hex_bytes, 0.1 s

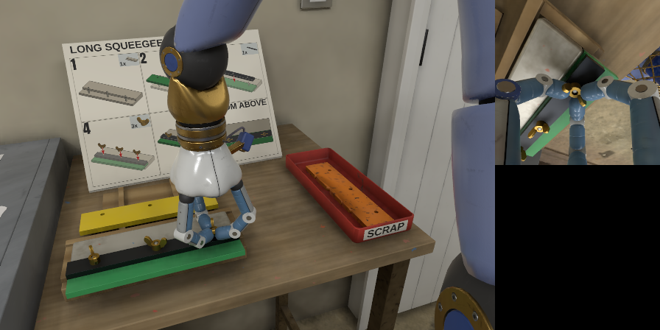R -59 330 409, 1 100 0, 44 0 -90, 9, tips 0 -18 131, 11 6 131, -7 3 129. Base. Camera 381, -1 46 89, 100 2 0

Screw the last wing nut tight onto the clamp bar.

8007EF8048117EFAA4FFF80080E808800800800800800800800800800
